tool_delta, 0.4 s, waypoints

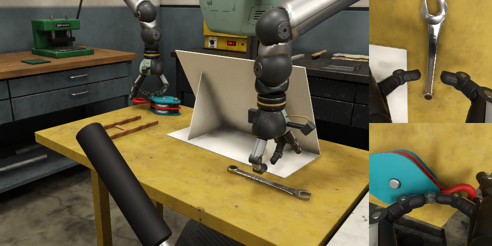R -123 347 1355, 0 100 0, -99 0 15, 12, tips 0 -16 128, 23 77 145, 0 14 130, -23 79 145. L 195 359 749, 6 100 7, -67 9 -74, 28, tips 0 24 129, 23 -100 131, 0 -22 131, -23 -103 129. Base. Camera 1263, 0 32 95, 100 0 0

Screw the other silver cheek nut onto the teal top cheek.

R500499500500500555488t500502499i500501500m500493496r500499500 L500500500500500500501t500500500i500497497m500500500r500500500 B500500500
